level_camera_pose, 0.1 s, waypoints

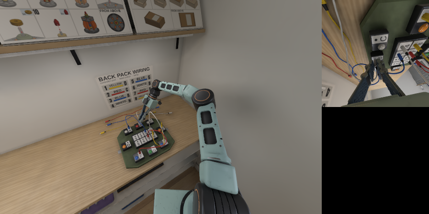R -147 604 534, -46 79 -39, 64 -1 -77, 11. Head 2 42. Camera 682, 0 67 74, 100 0 0
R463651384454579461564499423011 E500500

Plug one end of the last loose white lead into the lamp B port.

R463654383454579461564499423000 E500495
